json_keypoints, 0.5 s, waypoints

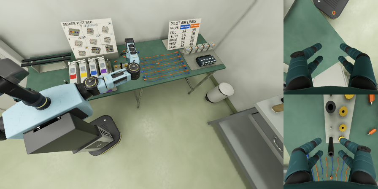R 321 -638 121, -1 1 -100, 96 -27 -1, 42, tips 19 -30 131, 19 29 131, -19 28 131, -19 -29 131. L 339 195 165, 0 0 -100, -53 85 0, 43, tips 19 29 131, 19 -30 131, -19 -29 131, -19 29 131. Base. Camera -337 -260 966, 31 -30 -90, -55 -83 9
{"right": {"points": [321.3, -638.4, 240.6, 290.6, -629.4, 120.9, 350.5, -646.1, 120.4], "thumb": [18.9, -29.6, 131.2], "index": [18.6, 28.7, 131.0], "middle": [-18.6, 28.2, 130.7], "ring": [-18.6, -28.6, 130.9]}, "left": {"points": [339.6, 194.7, 285.2, 322.6, 221.3, 165.3, 355.7, 167.9, 165.1], "thumb": [18.6, 29.5, 131.1], "index": [18.6, -29.6, 131.2], "middle": [-18.6, -28.9, 131.3], "ring": [-18.6, 28.7, 131.0]}, "base": [0.0, 0.0, 0.000]}

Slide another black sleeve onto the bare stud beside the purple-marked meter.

{"right": {"points": [321.2, -638.7, 232.2, 291.2, -629.9, 112.3, 350.5, -646.5, 112.1], "thumb": [18.9, -29.2, 131.2], "index": [18.6, 28.4, 131.0], "middle": [-18.6, 23.9, 130.7], "ring": [-18.6, -24.7, 130.9]}, "left": {"points": [339.5, 194.6, 285.2, 322.5, 221.1, 165.3, 355.5, 168.0, 165.2], "thumb": [18.6, 29.8, 131.1], "index": [18.6, -29.8, 131.2], "middle": [-18.6, -29.0, 131.3], "ring": [-18.6, 28.6, 131.0]}, "base": [0.0, 0.1, 0.000]}
